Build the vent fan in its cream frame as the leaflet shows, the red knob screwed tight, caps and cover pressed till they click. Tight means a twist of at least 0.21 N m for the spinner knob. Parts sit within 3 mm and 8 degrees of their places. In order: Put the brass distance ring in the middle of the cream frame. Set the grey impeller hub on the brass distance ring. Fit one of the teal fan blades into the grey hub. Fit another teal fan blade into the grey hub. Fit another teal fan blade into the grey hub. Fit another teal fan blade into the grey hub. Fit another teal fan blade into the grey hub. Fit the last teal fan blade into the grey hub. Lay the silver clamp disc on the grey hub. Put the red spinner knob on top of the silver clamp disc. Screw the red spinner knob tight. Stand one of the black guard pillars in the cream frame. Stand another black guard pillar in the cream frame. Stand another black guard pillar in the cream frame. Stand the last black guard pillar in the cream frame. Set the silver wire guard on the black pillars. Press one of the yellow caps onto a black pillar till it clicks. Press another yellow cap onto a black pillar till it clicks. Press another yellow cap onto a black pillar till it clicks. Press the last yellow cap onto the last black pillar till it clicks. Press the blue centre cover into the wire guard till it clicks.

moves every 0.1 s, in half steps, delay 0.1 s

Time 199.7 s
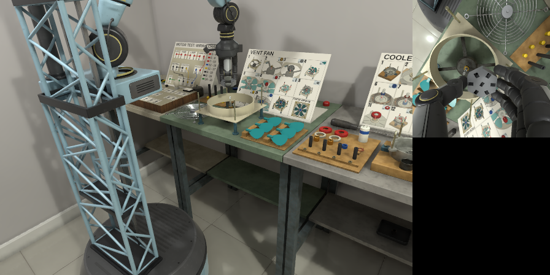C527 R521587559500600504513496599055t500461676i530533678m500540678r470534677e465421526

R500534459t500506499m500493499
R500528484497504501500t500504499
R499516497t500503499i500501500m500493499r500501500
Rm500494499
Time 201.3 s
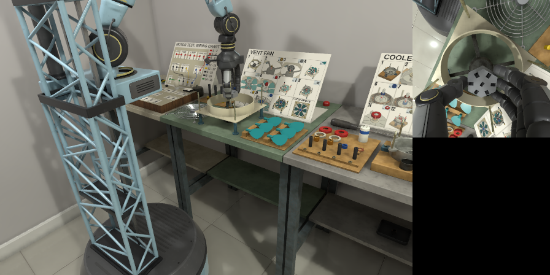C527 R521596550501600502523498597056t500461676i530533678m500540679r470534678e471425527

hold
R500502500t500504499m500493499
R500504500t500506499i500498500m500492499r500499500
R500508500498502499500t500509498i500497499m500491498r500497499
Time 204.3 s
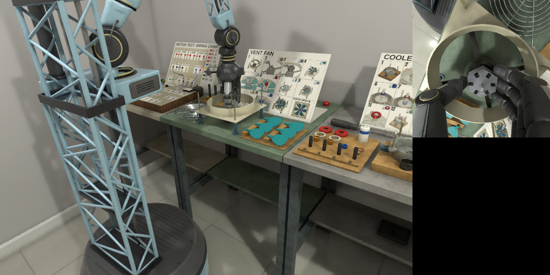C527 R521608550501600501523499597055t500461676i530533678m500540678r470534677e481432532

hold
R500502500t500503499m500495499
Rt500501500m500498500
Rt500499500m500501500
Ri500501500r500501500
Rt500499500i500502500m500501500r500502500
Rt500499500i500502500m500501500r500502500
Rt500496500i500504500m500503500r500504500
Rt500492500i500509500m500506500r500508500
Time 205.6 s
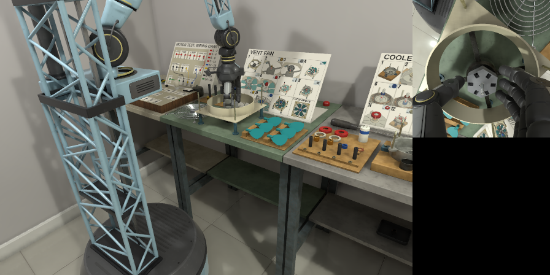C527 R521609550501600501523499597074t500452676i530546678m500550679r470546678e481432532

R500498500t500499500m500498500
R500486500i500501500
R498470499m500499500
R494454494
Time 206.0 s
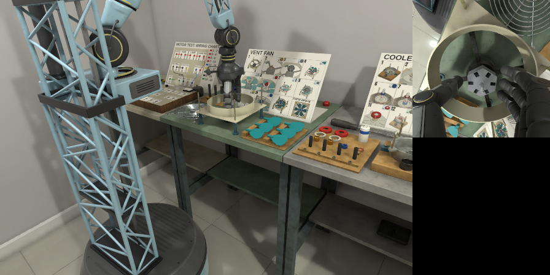C527 R522607550502600501523499597076t500449676i530548678m500549678r470548678e481431532

R490450490
R486464483
R483484481
R487498486
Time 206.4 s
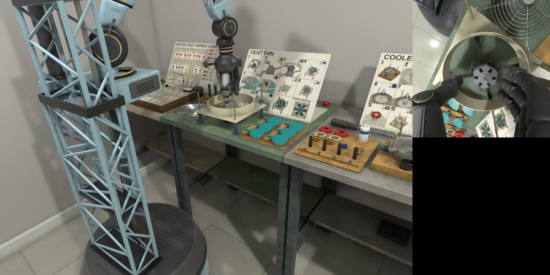C527 R519599547502600501523499597075t500449676i530548678m500548678r470548678e472425528

hold
hold
hold
Rt500498501i500504501m500502501r500504501
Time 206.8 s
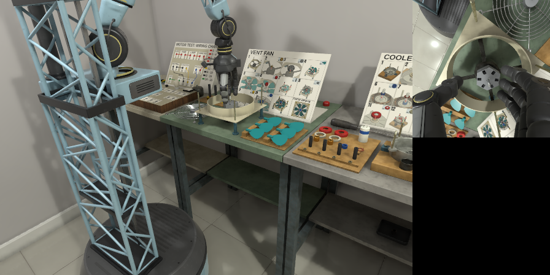C527 R518599546501600501523499597075t500449676i530548678m500548678r470548678e471425527

Rt500487503i500520501m500512502r500518501
Rt500477504i500549495m500526503r500549495
Rt500467500i500561485m500530500r500561485
Rt500472498i500547482m500529497r500547482
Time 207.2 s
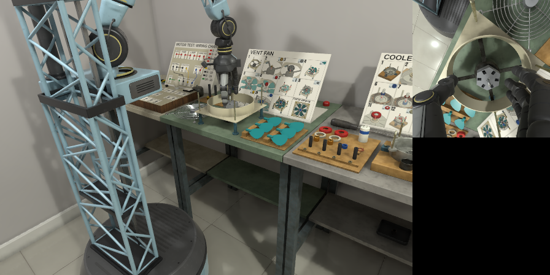C527 R518599546501600501523499597111t500433680i530584678m500568681r470583678e471425527

Rr500523488
Rt500491498i500512491r500512491
Rt500494498i500507494r500509493
Ri500505496
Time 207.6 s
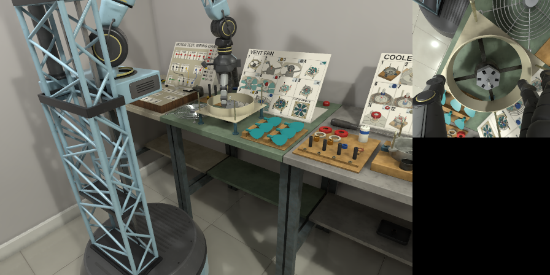C527 R518599546501600501523499597152t500410677i530620660m500590678r470620661e471425527

R503496490500506500500t500502499i500504497m500496500
R509490471500514500500t500506500m500493500
R513484452500522500500t500509500m500490500
R513484443502524501500t500510500m500490500
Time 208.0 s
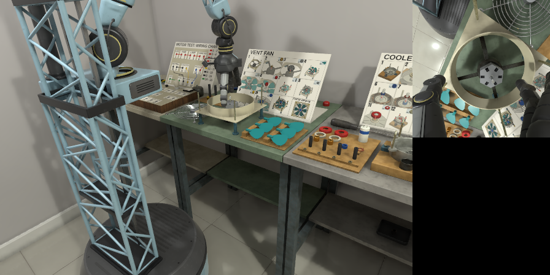C527 R519597543502600501529499596148t500413676i530625656m500584678r470625657e471424526

R513486441501524503500t500510500m500490500
R514488439501524503500t500508499m500490499
R514494439501522503500t500507499m500490499
R515498440500520504500t500506499m500490500
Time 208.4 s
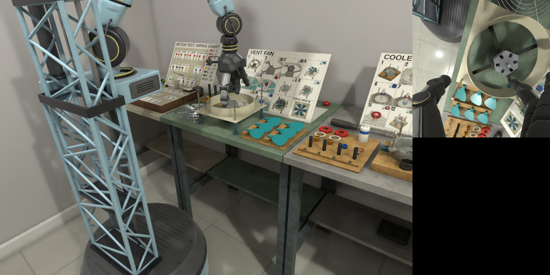C527 R522595530500600502546498589122t500424676i530625656m500570678r470625657e469423519

R523506442500518504500t500507499m500490500
R534510448502516505500t500508500m500489501
R541516456503514504500t500508500m500489500
R549520466503510504500t500509500m500489500
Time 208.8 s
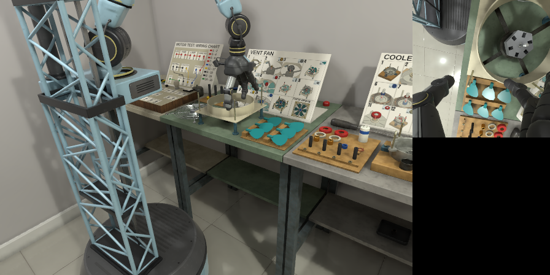C527 R527596519497600503556499583102t500432676i530625656m500558678r470625657e473425513

R551522474502508505500t500509500m500489497
R556524478502506505500t500509500m500488492
R556528481503506504500t500509500m500489487
R555528483503506502500t500509500m500490485
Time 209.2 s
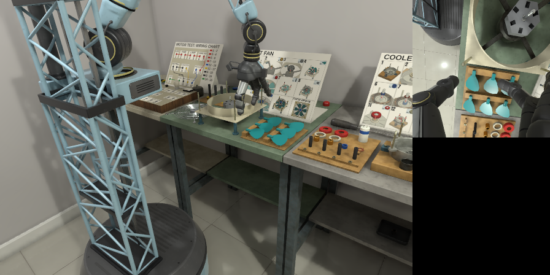C527 R538601513494600505561500579076t500442676i530625656m500542672r470625657e482431509

R554528485503506504500t500509499m500491490
R553530484503504504500t500510494m500491496
R553532484503506504500t500511489m500490499
R550534480503506502500t500511485m500489500
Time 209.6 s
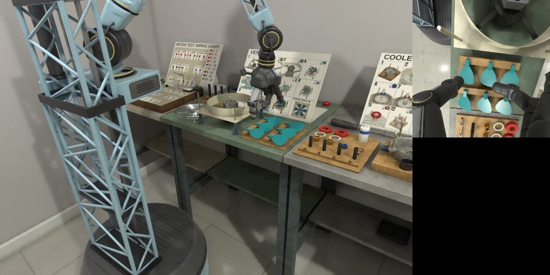C527 R549607510491599507564500577052t500454673i530625656m500530660r470625657e493439505

R550536480502506501500t500510487m500495499
R547538481502506501500t500509492m500495500
R546536484500506500500t500507497m500496500
R541534484501506498500t500506500
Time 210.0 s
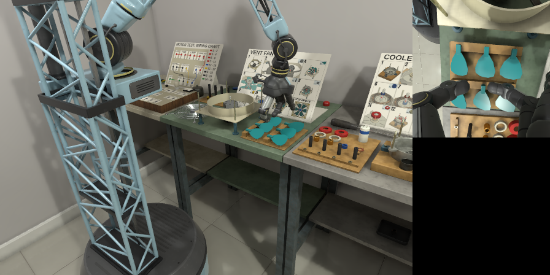C527 R559614506489599509567501574030t500467657i530625656m500521660r470625657e502448502

R529526489t500505501
Rt500507501
hold
Rt500505500
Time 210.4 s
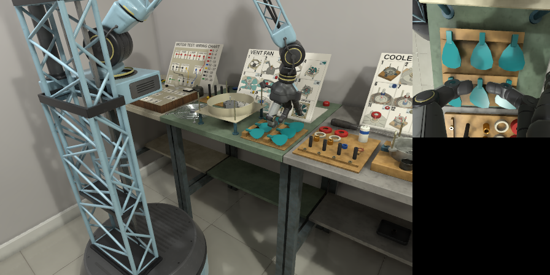C527 R564619504490599510569500573021t500474658i530625656m500519660r470625657e507454500

R500500500t500501500
R501508498t500502498i500497503m500494497r500499501
R502520497t500502500i500499500m500499500r500500499
R502528497500502500500t500502499i500499501m500497499r500499500
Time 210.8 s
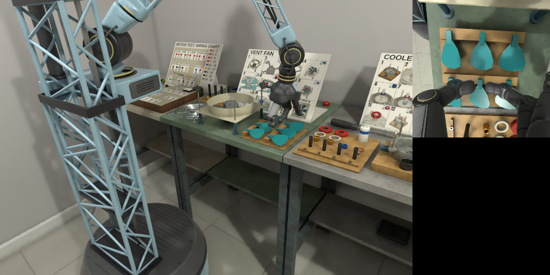C527 R564619504490599510569500573015t500477657i530624657m500516659r470624657e507454500

R501526498t500502500i500501499m500503501r500502498
R500516500
hold
R500502500
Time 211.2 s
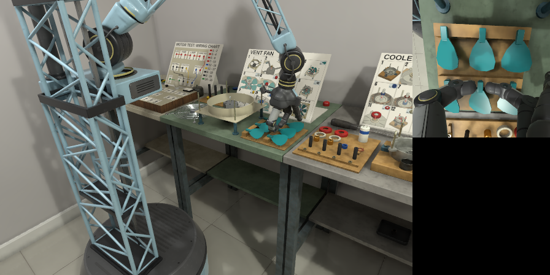C527 R564624503490599510569500572015t500479658i530624657m500518660r470622659e509457499

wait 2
Rt500503500m500497500r500502498
Rt500505500m500496500
Rm500496500
Rt500504500m500496500
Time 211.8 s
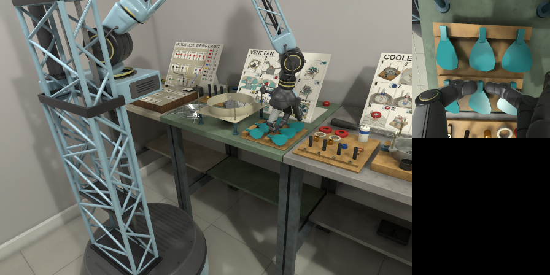C527 R564624503490599510569500572011t500481658i530624657m500516660r470623659e510457499

Rt500503500m500496500
Rt500503500m500496500
Rt500499500m500495500
Rt500501499i500499501m500498499r500502498
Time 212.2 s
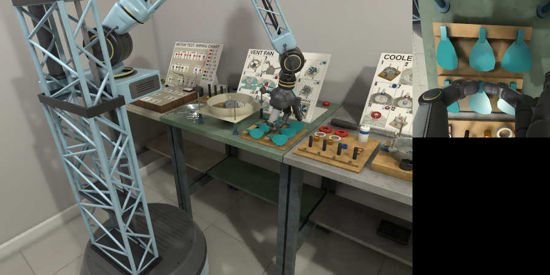C527 R564624503490599510569500572004t500484658i530624657m500512660r470622659e510457499

Rt500503498i500494505m500496497r500498501
Ri500493506m500496497r500494505
Rt500505498i500492506m500495497r500492506
Ri500492506r500494505
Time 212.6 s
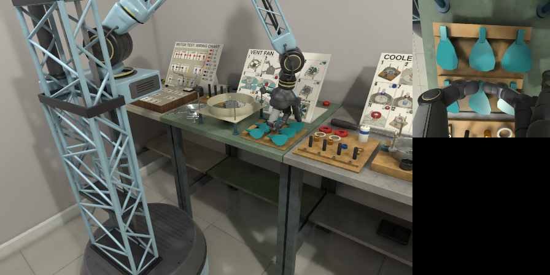C527 R564624503490599510569500572004t500484658i530621660m500512660r470618662e510457499

Ri500492506r500496503
Ri500492505m500494497r500498501
Ri500492505
Ri500504497r500502499
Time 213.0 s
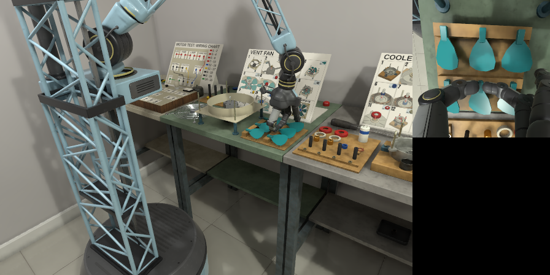C527 R564624503490599510569500572004t500484658i530610668m500512660r470609669e510457499

Ri500504497r500504497
Ri500504497r500504497
Ri500504497r500503498
Ri500504497r500504497
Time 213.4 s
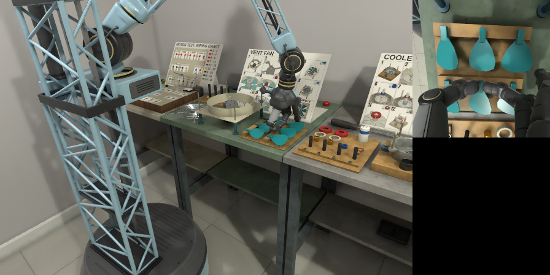C527 R564624503490599510569500572004t500484658i530611667m500512660r470611668e510457499

Ri500504497r500504497
Ri500504497
hold
hold
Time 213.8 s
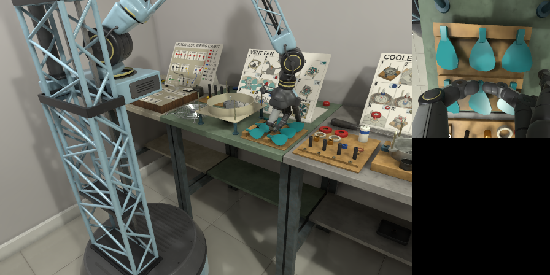C527 R564624503490599510569500572004t500484658i530617663m500512660r470616664e510457499

hold
R500482500
R499464502
R497448505
R490442513
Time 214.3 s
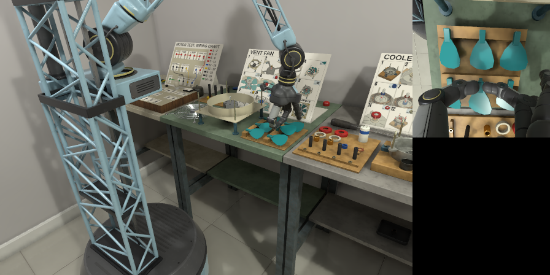C527 R564619503491599510569500572004t500484658i530617662m500512660r470616664e508455499

R478434538500502500500
R463428566498502499500
R450426589497504498500
R444430597497502498500
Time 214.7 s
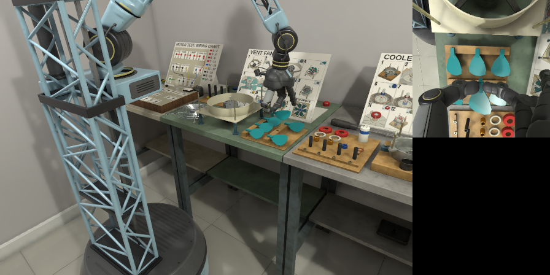C527 R559606513492599509570499571004t500484658i530617662m500512660r470616664e499445504

R435440596497500498500
R427450594497498498500
R414468592497496498500
R408486586497494498500
